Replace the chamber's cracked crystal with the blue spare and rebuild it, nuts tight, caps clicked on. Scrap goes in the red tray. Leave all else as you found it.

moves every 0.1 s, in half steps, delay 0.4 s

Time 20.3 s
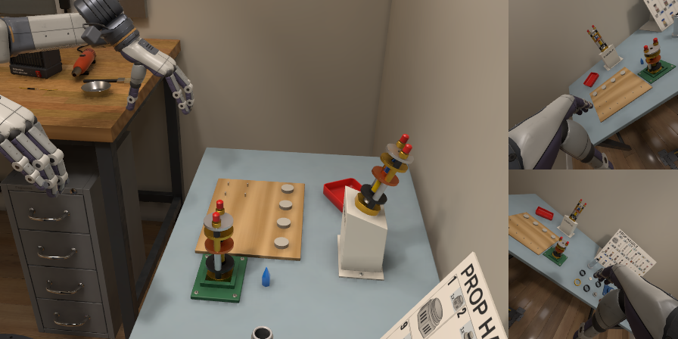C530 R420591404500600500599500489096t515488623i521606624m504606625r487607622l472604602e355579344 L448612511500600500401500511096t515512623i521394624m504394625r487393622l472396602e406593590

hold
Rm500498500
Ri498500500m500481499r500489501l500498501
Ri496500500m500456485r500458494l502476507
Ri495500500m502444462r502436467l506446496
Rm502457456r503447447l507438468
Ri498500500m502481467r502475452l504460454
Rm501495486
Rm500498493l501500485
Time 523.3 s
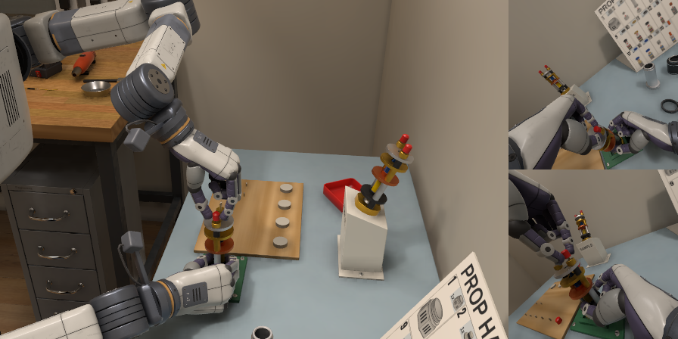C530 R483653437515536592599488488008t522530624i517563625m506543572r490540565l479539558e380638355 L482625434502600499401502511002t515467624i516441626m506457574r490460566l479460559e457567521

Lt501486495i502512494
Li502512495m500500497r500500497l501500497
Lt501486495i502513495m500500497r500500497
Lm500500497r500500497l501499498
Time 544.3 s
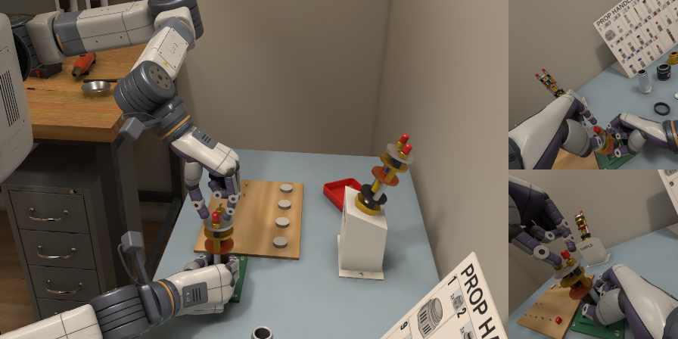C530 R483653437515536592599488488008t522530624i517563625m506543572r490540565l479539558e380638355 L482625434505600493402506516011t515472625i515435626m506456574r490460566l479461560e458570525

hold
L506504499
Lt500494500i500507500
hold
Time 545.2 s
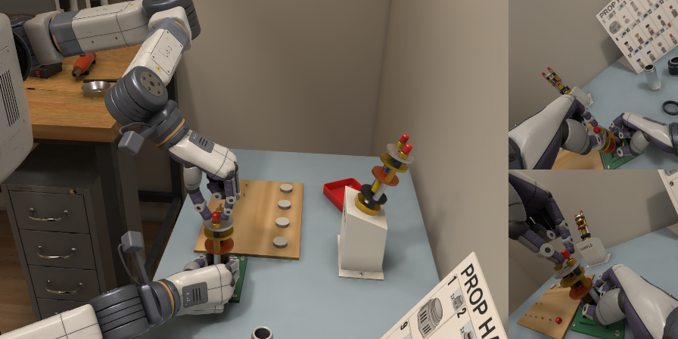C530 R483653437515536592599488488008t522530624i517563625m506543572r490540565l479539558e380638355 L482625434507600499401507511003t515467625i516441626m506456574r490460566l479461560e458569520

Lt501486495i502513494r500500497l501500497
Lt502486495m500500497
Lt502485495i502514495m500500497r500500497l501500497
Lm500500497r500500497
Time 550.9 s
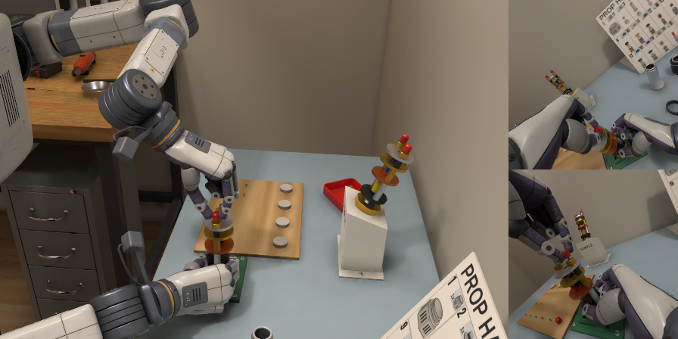C530 R483653437515536592599488488008t522530624i517563625m506543572r490540565l479539558e380638355 L482625434511599503401510511000t515465624i516443625m507457573r490460565l479461558e457567518

Lm500500497r500500497l501499498
Lt501485495i502515494m500500497r500499497l500500498
Lt503476490i504523489m500500497l500500498
Lt503473488i505526487m500500497r500499498l500500498
Lt503472488i505526487m500500497r500499498l500499498
hold
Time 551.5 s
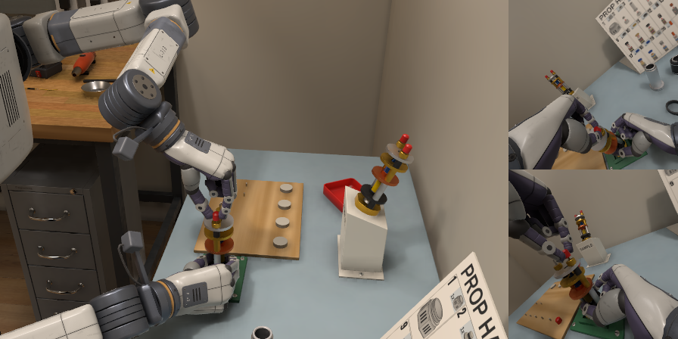C530 R483653437515536592599488488008t522530624i517563625m506543572r490540565l479539558e380638355 L482625434511599503401510511000t515464624i516443625m507457568r490460560l479460554e457567518

Lt504473488m500499498
Lr500499499l500499499
hold
Lt506472487i505527486m500499499
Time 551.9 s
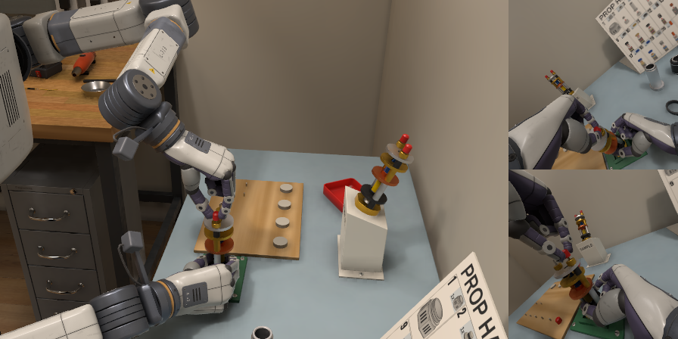C530 R483653437515536592599488488008t522530624i517563625m506543572r490540565l479539558e380638355 L482625434511599503401510511000t514464624i516443625m507456565r490459557l478459552e457567518

L504504500
L504508500
L504512500
L504516498
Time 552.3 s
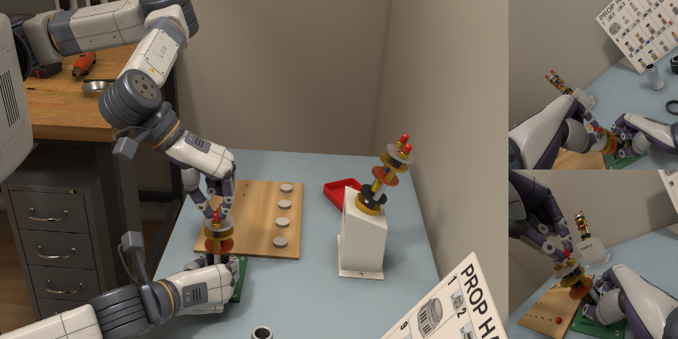C530 R483653437515536592599488488008t522530624i517563625m506543572r490540565l479539558e380638355 L482625434511599503401510511000t514464624i517443625m507455563r490458556l478458551e457567518

L504520498
L504522500
hold
hold
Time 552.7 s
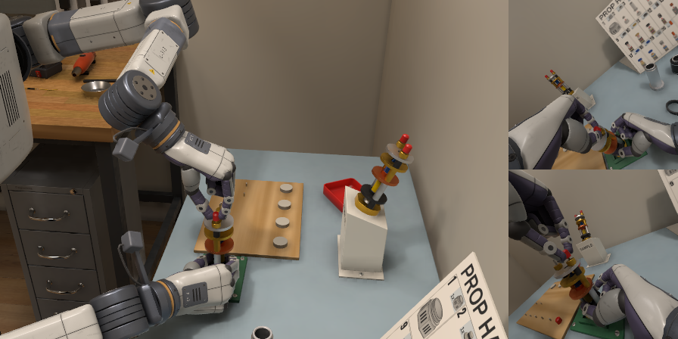C530 R483653437515536592599488488008t522530624i517563625m506543572r490540565l479539558e380638355 L482625434511599503401511511000t515463624i516443625m507455563r490458556l478458551e457568518

Lt502477489r499499499
hold
hold
hold
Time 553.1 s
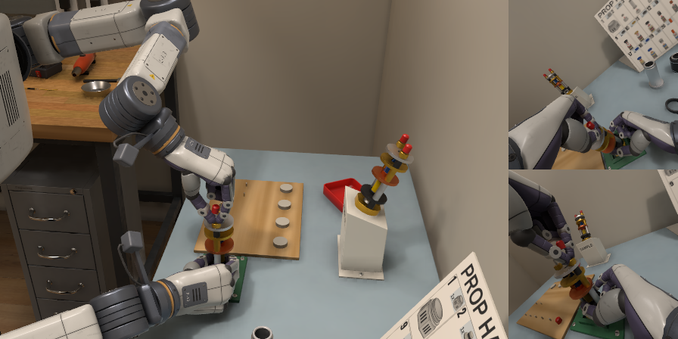C530 R483653437515536592599488488008t522530624i517563625m506543572r490540565l479539558e380638355 L482627434511599503401510511000t516459622i517447624m507455563r490458556l478458551e457569518

hold
L505504497t502479491i504521490
L505502497t501486495i503514494
Lt500495498i501505498
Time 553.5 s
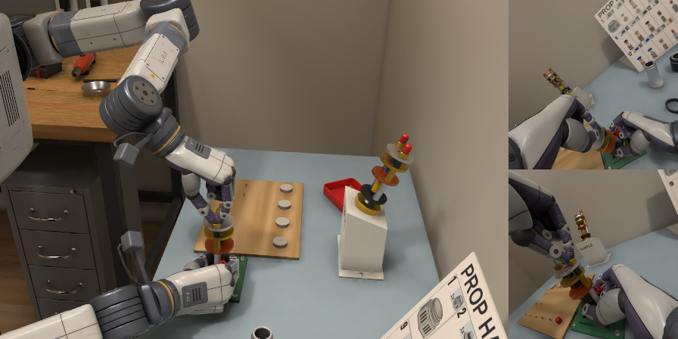C530 R483653437515536592599488488008t522530624i517563625m506543572r490540565l479539558e380638355 L482627434511599503401510511000t516459622i517447624m507455563r490457556l478458551e457569518

L506500499t500501500i499499500
L504496500t500503500i498497500
L504490500t501505500i499495500
L504484500t500510500i499489500m500501505r500502504l501502503
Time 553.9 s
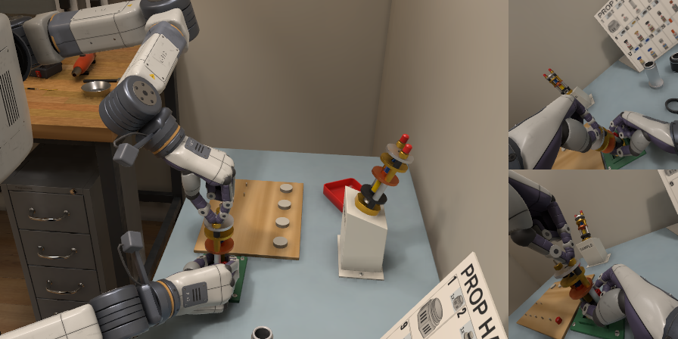C530 R483653437515536592599488488008t522530624i517563625m506543572r490540565l479539558e380638355 L482627434511599503401510511000t516459623i518447624m507455563r490457556l478458551e457569518

L504478500t500510501i499490501m500501504r500501504l500501503
L507470501496500511500t499508501m500500506r500502507l500501504
L510462506493500517500m500500503l500501502
L516456519495500516500m500502505r500500504l501503504e499480534
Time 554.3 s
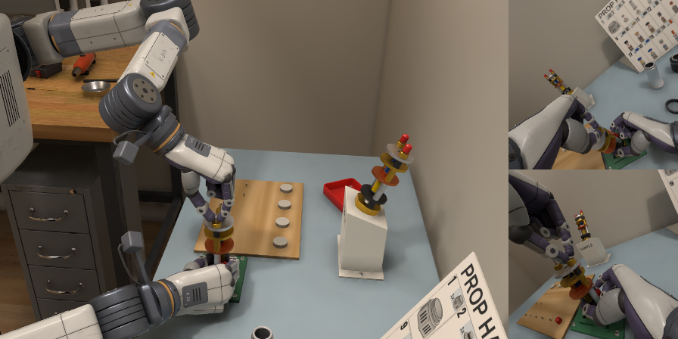C530 R483653437515536592599488488008t522530624i517563625m506543572r490540565l479539558e380638355 L482625434511599503401510511000t516463623i516443624m507455563r490457556l478458551e457568518

L519454533m499501505r500500502l501502503
L524456548m499501504r500500502l501501503
L526462561r500500502
L527472562m500500502r500500502
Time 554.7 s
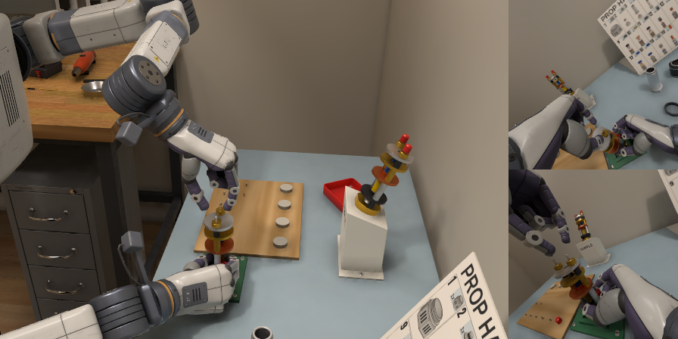C530 R483653437515536592599488488008t522530624i517563625m506543572r490540565l479539558e380638355 L482619435504600500401504511012t515472624i515434625m507456569r490460563l478460555e457565522

L526482556l500499501
L521490541m500499501
L516496528
L508500512
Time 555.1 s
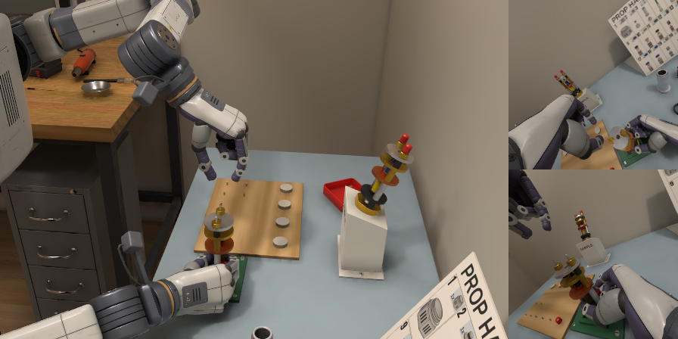C530 R483653437515536592599488488008t522530624i517563625m506543572r490540565l479539558e380638355 L486610445502600500401502511012t515473624i515434625m506457573r490459565l479462558e457562533

hold
hold
hold
R498522501
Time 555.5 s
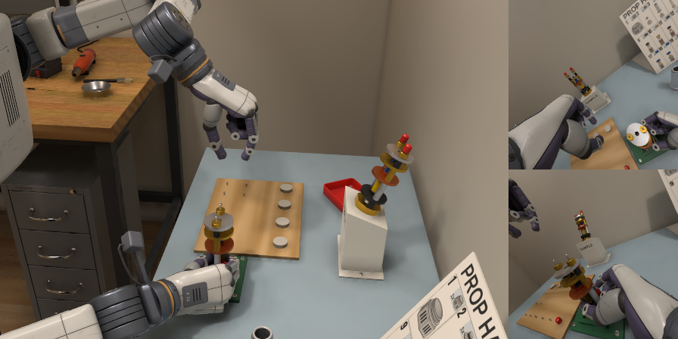C530 R483653437515536592599488488008t522530624i517563625m506543572r490540565l479539558e380638355 L489607453502600500401502511012t515473624i515434625m506456574r490459566l478461559e456562539

R498514501
R501510502
R501508502
R500506500
R500506500
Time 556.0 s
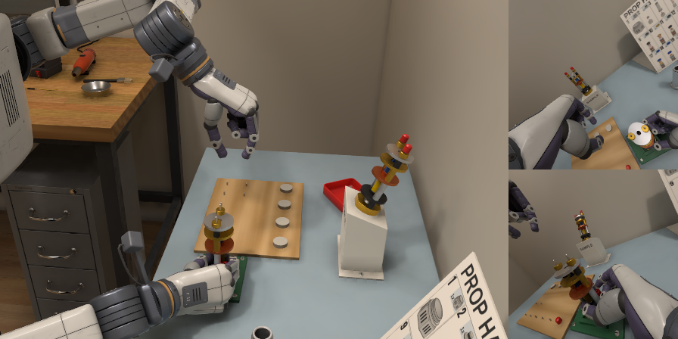C530 R483653437515536592599488488008t521531624i517563625m506543572r490540565l479539558e380637354 L489607453502600500401502511012t515473624i515434625m506456574r490459566l478461559e456562539

R500504500
hold
R500502500t496499500
hold
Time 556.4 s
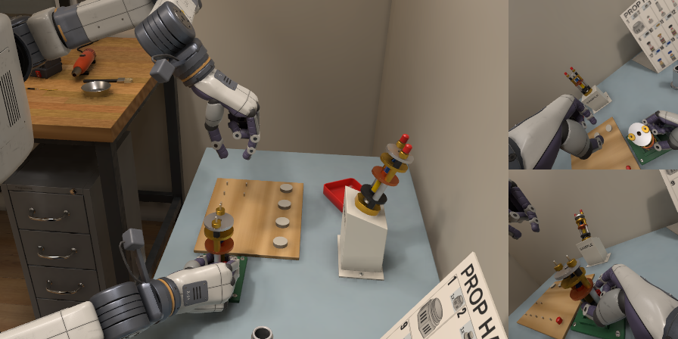C530 R483652437515537592599489489008t520530624i516563625m506543572r490540565l479539558e381637354 L490608453502600500401502511012t515473624i515434625m506456574r490459566l478461559e456562539

hold
hold
R500498500t498500500
R500496500t500500501
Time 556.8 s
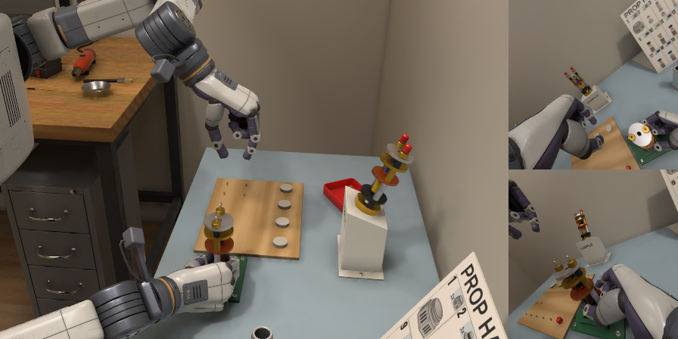C530 R483652437514537592599490489008t519530624i515564625m506543572r490540565l479539558e381636353 L490608453502600500401502511012t515473624i515434625m506456574r490459566l478461559e456562539

Rt500498500i500502500
R500496500t501499500i500501500
Rt500495500i500506500
Rt498485500i500515500m500500501r500500501l500500501
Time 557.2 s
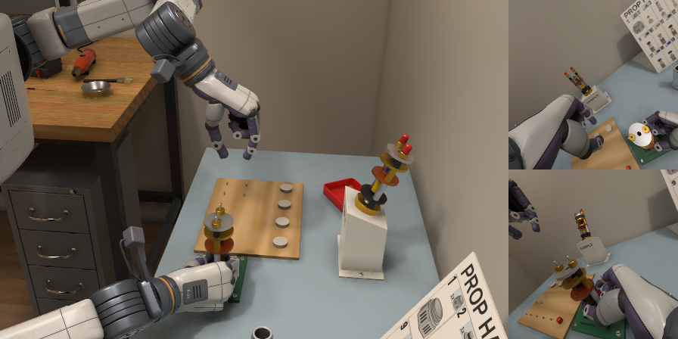C530 R483652437514537592599490489009t518530624i515564625m506543572r490540565l479539558e381636353 L490608453502600500401502511012t515473624i515434625m506456574r490459566l478461559e456562539

Rt497486500
Rt497489500m500500502
hold
Ri500501500
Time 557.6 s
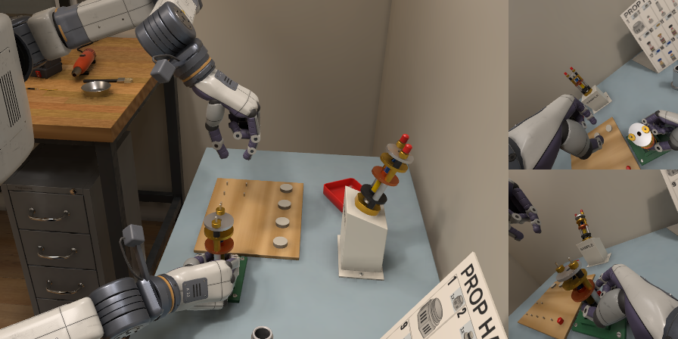C530 R483651437514537592599490489017t518525624i515570625m506543572r490540565l479539558e381635353 L490608453502600500401502511012t515473624i515434625m506456574r490459566l478461559e456562539

hold
hold
R500500496
R500498491
R498496483
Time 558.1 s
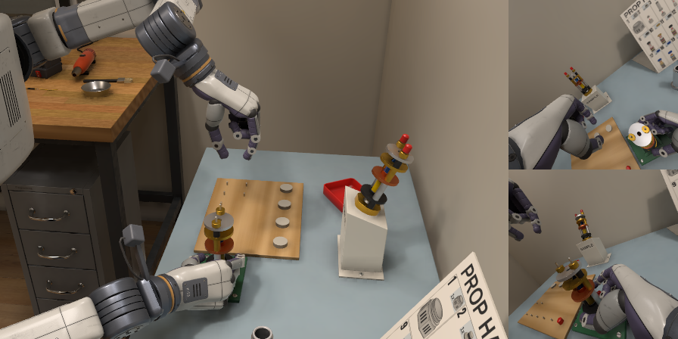C530 R483651437514537592599490489033t515513624i515580625m506543574r490540566l479539559e381635353 L490608453502600500401502511012t515473624i515434625m506456574r490459566l478461559e456562539

R498494479
R497494472
R497492468
R495492464
R496490466
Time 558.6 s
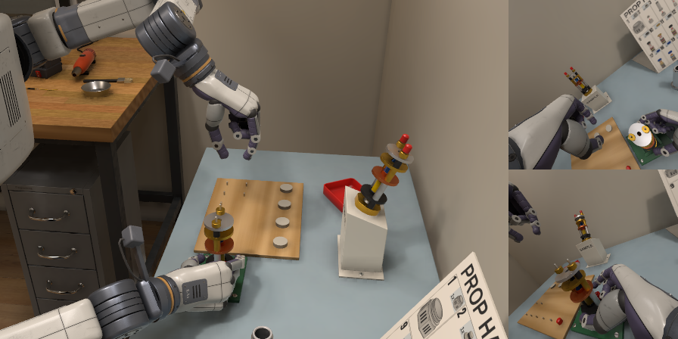C530 R482651435514537592599490489033t515513624i515580625m506543574r490540566l479539559e380635352 L490608453502600500401502511012t515473624i515434625m506456574r490459566l478461559e456562539

R496492475
R497494481
R499496489
hold
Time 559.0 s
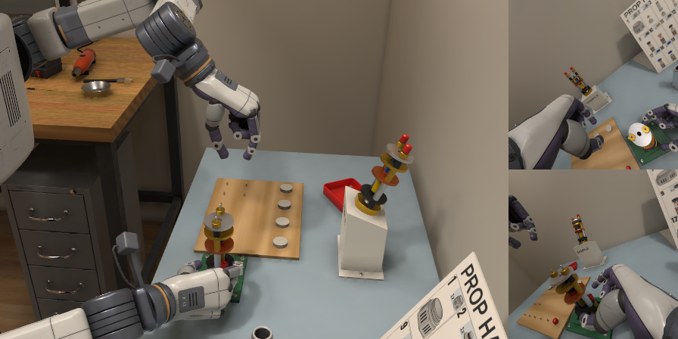C530 R482649428514537592599489489033t515513624i515580625m506543574r490540566l479539559e376634351 L490608453502600500401502511012t515473624i515434625m506456574r490459566l478461559e456562539

hold
hold
R499498498t500512500i500488500
R500496496
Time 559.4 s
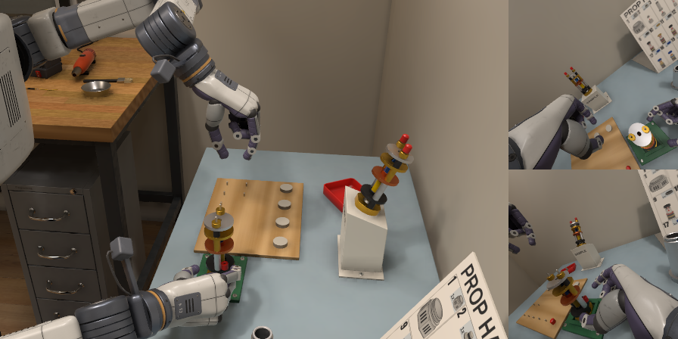C530 R481648425514537592599490489033t515513624i515580625m506543574r490540566l479539559e375633350 L490608453502600500401502511012t515473624i515434625m506456574r490459566l478461559e456562539

R504490491497496499500t500512500i500488500
R507484487497490499500t500509500i500495500
R512482487495484498500t500503500i500495500
R513484491490478498500t500503500
R516484496487470496500t500502499i500497499
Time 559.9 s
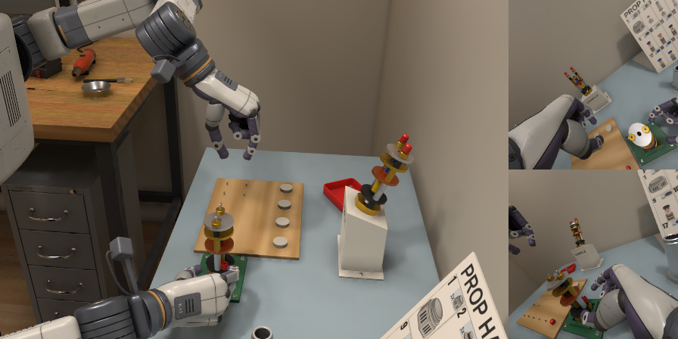C530 R481647424514537592599489489019t515523624i515570625m506543574r490540566l479539559e375633350 L490608453502600500401502511012t515473624i515434625m506456574r490459566l478461559e456562539

R518484500485466497500t500507498i500493498m500500497r500501498l500501498
R519484502484462495500t500501500i500498500m501500500r500500501l500500501
R517486503484460495500t500504499i500496499m500500499r500500499l500500499
R516490505484460495500t500503499i500496499m500500497r500500497l500500498
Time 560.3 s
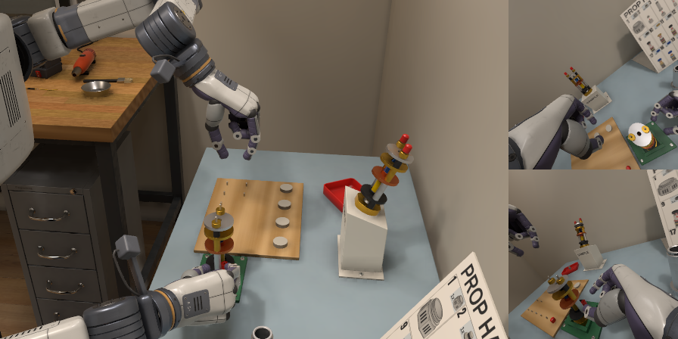C530 R483644422503542591599488502010t516528624i516565625m506543574r490540566l479539559e381634352 L490608453502600500401502511012t515473624i515434625m506456574r490459566l478461559e456562539

R517492507482460496500t499499501i499502501m500500501r500500501l500500501
R518492509482460496500m500500502r500500502
R518494509482460496500m500500502r500500502l500500502
R516496510482460496500m500500501r500500501
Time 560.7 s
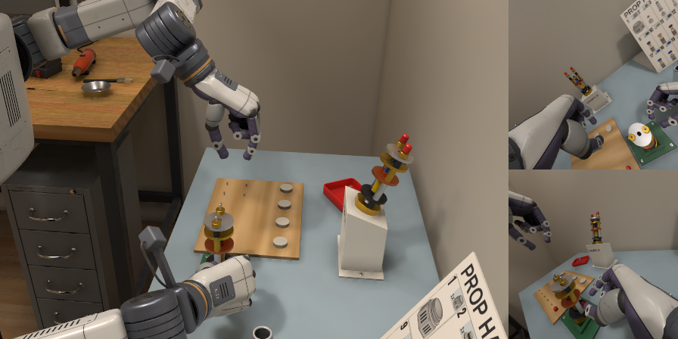C530 R486642422482552584595486529004t516532623i516560624m506543573r490540565l479539559e395633356 L490608453502600500401502511012t515473624i515434625m506456574r490459566l478461559e456562539

R515498512482462496500l501500500
R514498515482462496500m500500501
R513500516482462496500
R511504517484464495500
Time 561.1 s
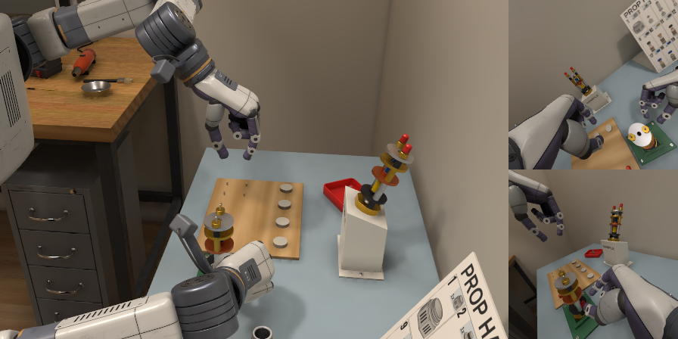C530 R488641423462562569582488555007t515531625i515563626m506543574r490540566l478539559e410628363 L490608453502600500401502511012t515473624i515434625m506456574r490459566l478461559e456562539

R509508518487468496500
R507514519489474496500
R504518521490480498500 L500500500
R499522521495488498500
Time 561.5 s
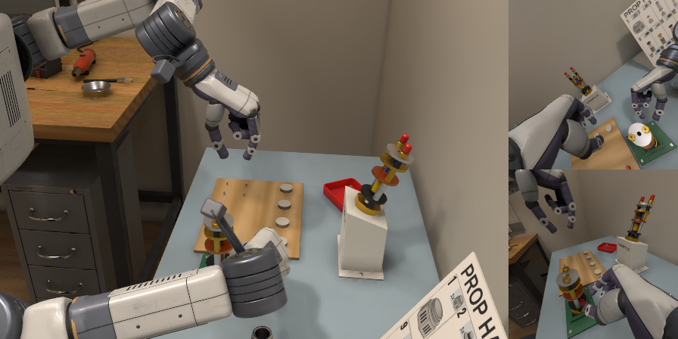C530 R491641426449570549565494576007t515531625i515563626m506543574r490540566l479539560e423622372 L490608453502600500401502511012t515473624i515434625m506456574r490459566l478461559e456562539

R495522516
R496518509
R496512505e497502495
hold
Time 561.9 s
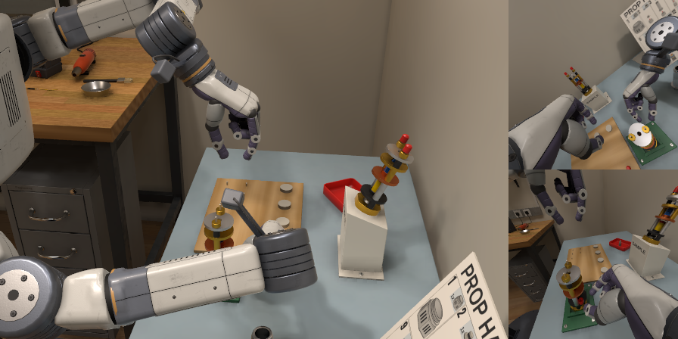C530 R491644429443574535551499586007t515531625i515563626m506543574r490540566l479539560e430619378 L490608453502600500401502511012t515473624i515434625m506456574r490459566l478461559e456562539

hold
hold
hold
R496502502
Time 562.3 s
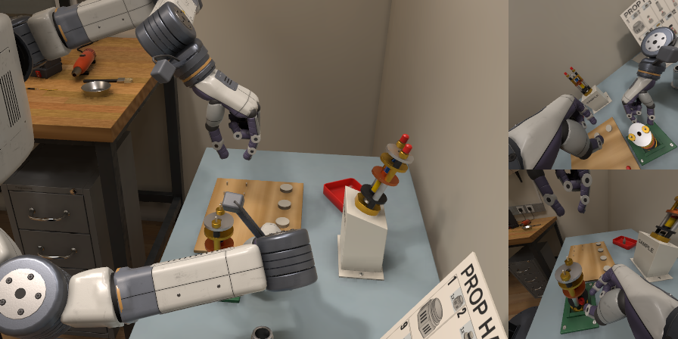C530 R491647431443575534550499587007t515531625i515563626m506543574r490540566l479539560e429620378 L490608453502600500401502511012t515473624i515434625m506456574r490459566l478461559e456562539

R493506504
R489508505
R488508504
R488506504
R490506503
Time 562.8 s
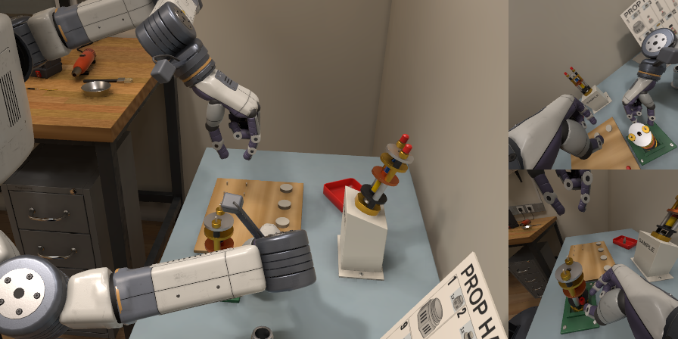C530 R490648431443575534550499587007t515531625i515563626m506543574r490540566l479539560e428621378 L490608453502600500401502511012t515473624i515434625m506456574r490459566l478461559e456562539

R493506504
R496504502
R498502501
hold
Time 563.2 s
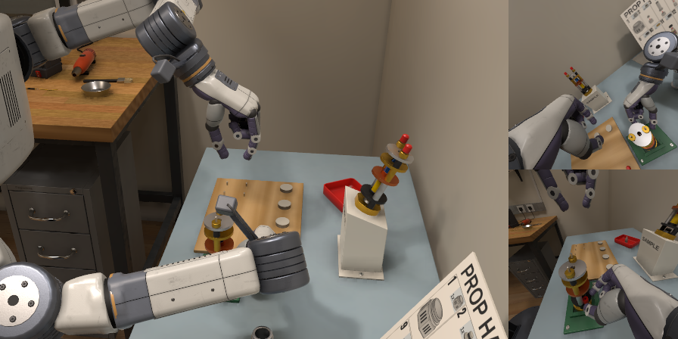C530 R488649432443575534550499587007t515531625i515563626m506543574r490540566l479539560e426623376 L490608453502600500401502511012t515473624i515434625m506456574r490459566l478461559e456562539

hold
hold
R498502501
R496502502
R495504503
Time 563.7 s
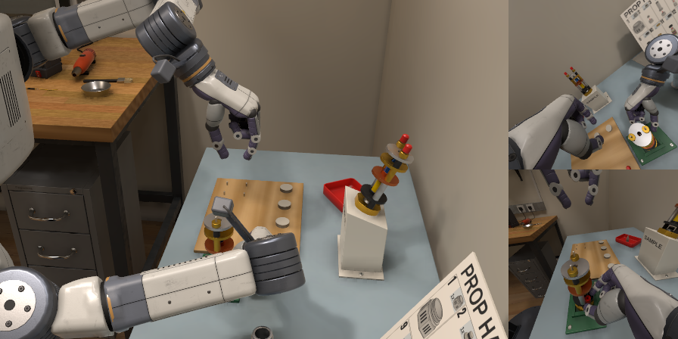C530 R487650432443575534550499587007t515531625i515563626m506543574r490540566l479539560e426623376 L490608453502600500401502511012t515473624i515434625m506456574r490459566l478461559e456562539

R495504503
R495504503
R496502502
hold
hold
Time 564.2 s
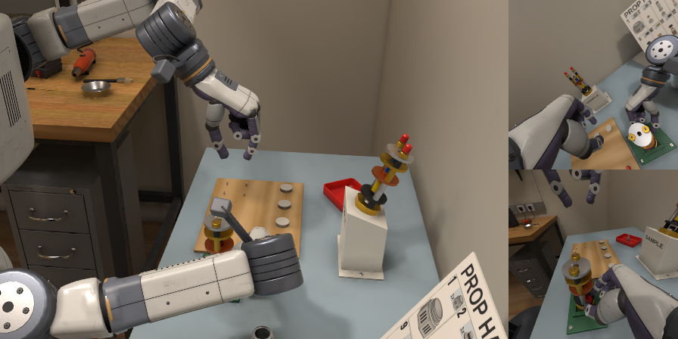C530 R486650432443575534550499587007t515531625i515563626m506543574r490540566l479539560e425624376 L490608453502600500401502511012t515473624i515434625m506456574r490459566l478461559e456562539

R498500501500504500500
R498500501500506500500t501506500i501494500
R498500501500506500500
Rt500506500i501493500
Rt500506499i501491499
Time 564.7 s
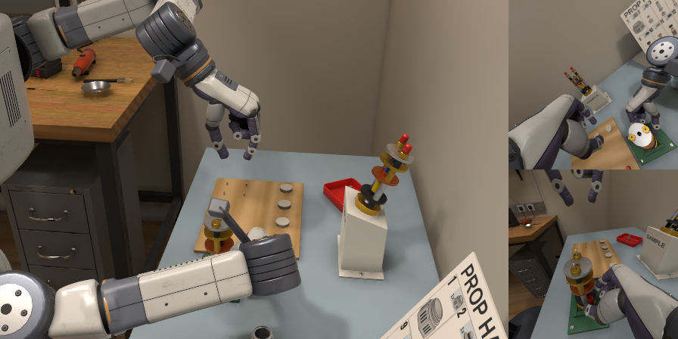C530 R486651433443575534550499586007t515531625i515563626m506543574r490540566l479539560e425624375 L490608453502600500401502511012t515473624i515434625m506456574r490459566l478461559e456562539

Rt500506500i501491499
Rt500503499i501493498
Rt501507497i502489496m500500498r500500498l500500498
Rt501507497i502490496m500500497r500500497
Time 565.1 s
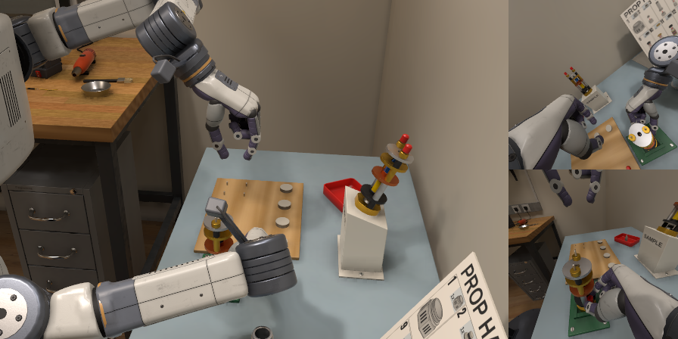C530 R486651433444575536553499585001t515535625i515560627m506543574r490540566l479539560e424625374 L490608453502600500401502511012t515473624i515434625m506456574r490459566l478461559e456562539

Rt501509498i502488497l500500497
Rt501508498m500500497r500500497
Rm500500497r500500497l501500498
Rm500500497l501501498
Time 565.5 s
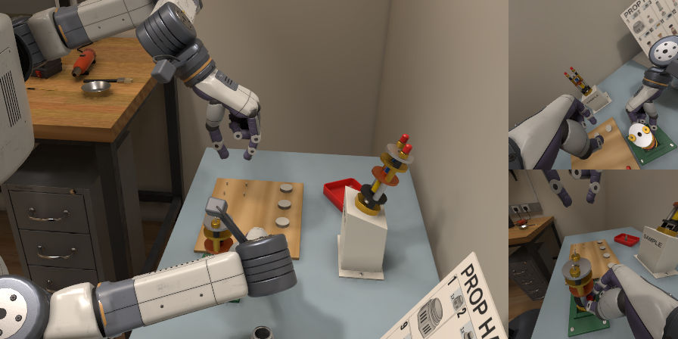C530 R486651433444575536553499585000t515537625i516559627m506543574r490540565l479539559e424625374 L490608453502600500401502511012t515473624i515434625m506456574r490459566l478461559e456562539

hold
Rm500500497r500501498l500501498
hold
hold
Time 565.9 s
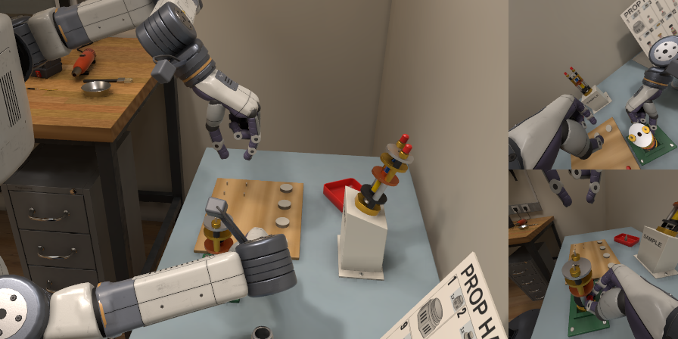C530 R486651433444575536553498585000t515537625i515559627m507543570r490540562l479539556e424625374 L490608453502600500401502511012t515473624i515434625m506456574r490459566l478461559e456562539

R500500500
R504498498
R507496496
R510496493t501507498i501491497m500501500r500501500
R510498493m500501501l500500501
R511498495
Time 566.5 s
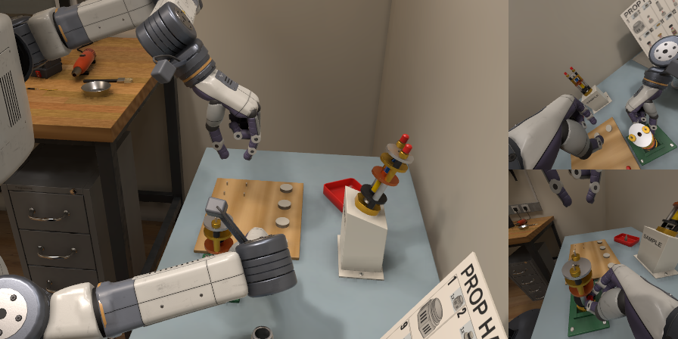C530 R486651433444575536553499585000t515537625i516558627m507543566r490541560l479540554e424625375 L490608453502600500401502511012t515473624i515434625m506456574r490459566l478461559e456562539

R513496495i501492498m500500501r500500501
R519492493
R529492490499498498500
R533492490499494494500
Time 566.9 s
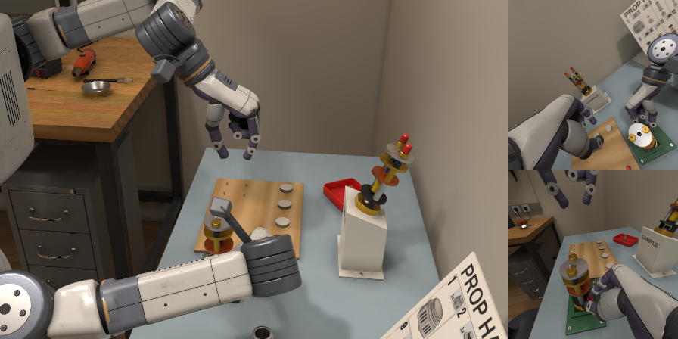C530 R488650432444575536553499585000t515536625i516557627m507544567r490541560l479540554e425623376 L490608453502600500401502511012t515473624i515434625m506456574r490459566l478461559e456562539

R531492495501488484500
R526492498502482477500
R521494501502480472500
R517496503502478472500
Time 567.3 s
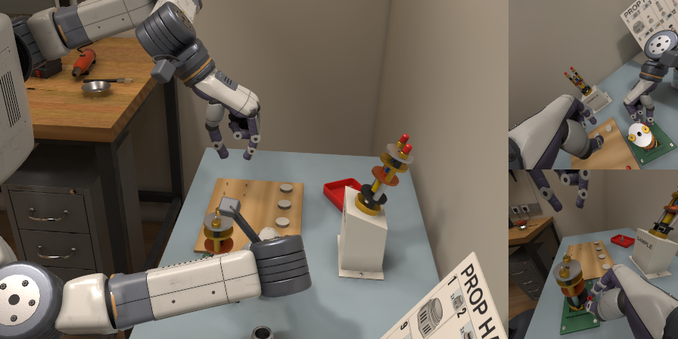C530 R492649430444575536552498585000t515536625i516558627m507544568r490541560l478540555e430620379 L490608453502600500401502511012t515473624i515434625m506456574r490459566l478461559e456562539

R513498503501476470500
R511498504501476470500
R511498504502476470500
R509498504502476470500
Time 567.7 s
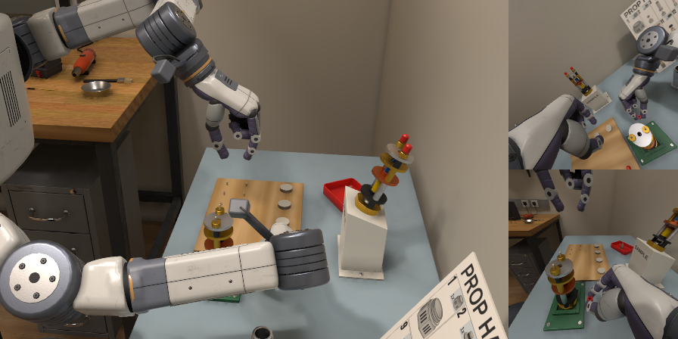C530 R498648430453583530541490591000t515536625i516558627m507544568r490541560l478540555e434617383 L490608453502600500401502511012t515473624i515434625m506456574r490459566l478461559e456562539

R509498504502476470500
R509500504502478470500
R508502503501478470500
R506502504501476470500
